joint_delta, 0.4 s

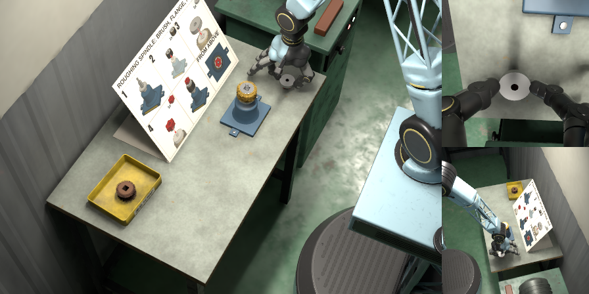R joints 31 29 8 129 -10 22 -13, 506 -203 41, 0 0 -100, 100 -5 0, 40, tips 0 -34 175, 30 106 171, 0 30 177, -30 108 170. Torso joints 472. Camera 135 1018 1656, 23 -48 -85, -90 -43 0

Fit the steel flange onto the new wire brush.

R519469523499497533505485t500516495i500494504m500475491r500492504
